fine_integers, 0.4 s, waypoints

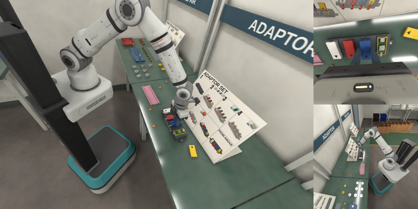R 234 -528 863, 1 0 -100, -57 -82 0, 29. Base. Camera -263 -694 1480, 61 37 -70, 58 -81 7
23443,-52808,86251,29955,-9459,109,2914,0,0,0

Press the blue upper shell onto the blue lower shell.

23449,-52812,85731,29944,-9453,78,27,15,-1,-3
